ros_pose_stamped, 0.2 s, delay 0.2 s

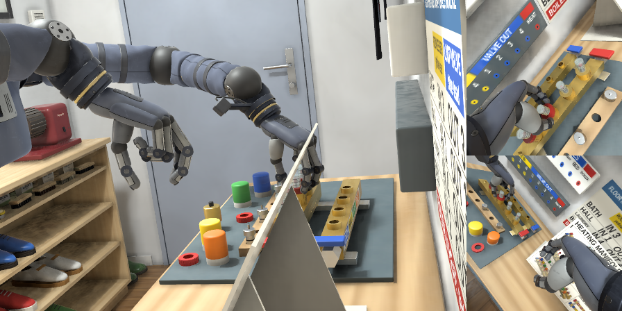R 458 -220 214, 0 1 -100, 98 20 0, 40, tips 15 19 124, 24 74 125, 7 74 125, -10 40 66, -22 39 59. L 639 88 95, 0 0 -100, -87 49 0, 29, tips 15 -23 125, 24 -67 126, 6 -67 125, -10 -43 56, -22 -41 51. Base. Camera 688 -990 399, -15 97 -21, 98 12 -14
right_pose: {position: {x: 0.4581, y: -0.2202, z: 0.2138}, orientation: {x: -0.631, y: -0.776, z: -0.003, w: 0.001}}
right_gripper: {position: 0.0404}
right_thumb: {thumb_x: 0.0151, thumb_y: 0.0190, thumb_z: 0.1242}
right_index: {index_x: 0.0237, index_y: 0.0744, index_z: 0.1249}
right_middle: {middle_x: 0.0065, middle_y: 0.0744, middle_z: 0.1247}
right_ring: {ring_x: -0.0102, ring_y: 0.0405, ring_z: 0.0659}
right_little: {little_x: -0.0218, little_y: 0.0389, little_z: 0.0594}
left_pose: {position: {x: 0.6391, y: 0.0883, z: 0.0953}, orientation: {x: 0.504, y: -0.864, z: 0.002, w: 0.002}}
left_gripper: {position: 0.0293}
left_thumb: {thumb_x: 0.0145, thumb_y: -0.0230, thumb_z: 0.1248}
left_index: {index_x: 0.0236, index_y: -0.0672, index_z: 0.1259}
left_middle: {middle_x: 0.0060, middle_y: -0.0673, middle_z: 0.1251}
left_ring: {ring_x: -0.0101, ring_y: -0.0427, ring_z: 0.0558}
left_little: {little_x: -0.0217, little_y: -0.0414, little_z: 0.0512}
base: {forward: 0.0000, left: 0.0000, turn_left: 0.000}

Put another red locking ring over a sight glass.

right_pose: {position: {x: 0.4582, y: -0.2204, z: 0.2139}, orientation: {x: -0.631, y: -0.776, z: -0.003, w: 0.001}}
right_thumb: {thumb_x: 0.0153, thumb_y: 0.0191, thumb_z: 0.1242}
right_index: {index_x: 0.0237, index_y: 0.0746, index_z: 0.1249}
right_middle: {middle_x: 0.0066, middle_y: 0.0742, middle_z: 0.1244}
right_ring: {ring_x: -0.0103, ring_y: 0.0408, ring_z: 0.0659}
right_little: {little_x: -0.0215, little_y: 0.0389, little_z: 0.0594}
left_pose: {position: {x: 0.6359, y: 0.0901, z: 0.1188}, orientation: {x: 0.481, y: -0.877, z: 0.000, w: -0.002}}
left_gripper: {position: 0.0454}
left_thumb: {thumb_x: 0.0144, thumb_y: -0.0154, thumb_z: 0.1248}
left_index: {index_x: 0.0236, index_y: -0.0767, index_z: 0.1256}
left_middle: {middle_x: 0.0060, middle_y: -0.0765, middle_z: 0.1250}
left_ring: {ring_x: -0.0101, ring_y: -0.0406, ring_z: 0.0583}
left_little: {little_x: -0.0217, little_y: -0.0404, little_z: 0.0542}
